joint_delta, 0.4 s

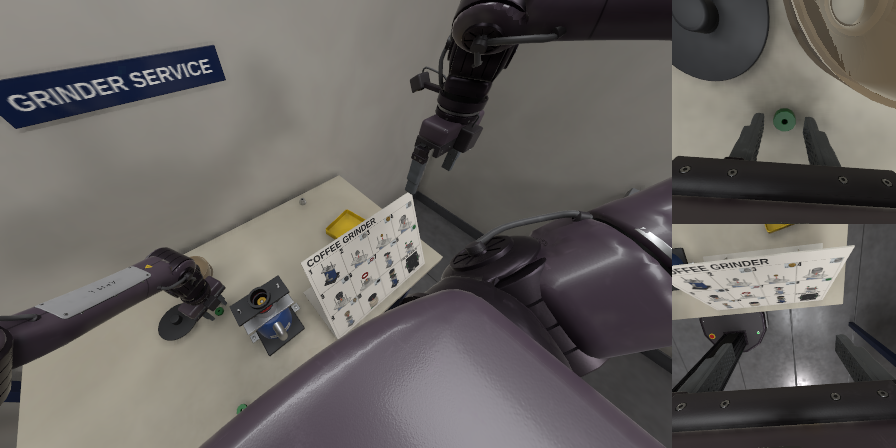R joints 28 141 -16 126 -77 47 112, 284 -427 464, 0 0 -100, 0 -100 0, 110. L joints 82 8 -129 60 -50 11 -5, 539 98 29, 0 1 -100, 44 -90 -1, 42. Torso joints 805. Base. Camera 115 -50 751, 50 -39 -77, -62 -79 0

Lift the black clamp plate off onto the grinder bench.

R500500499499500500498500 L639552525672442515245536 B500500500
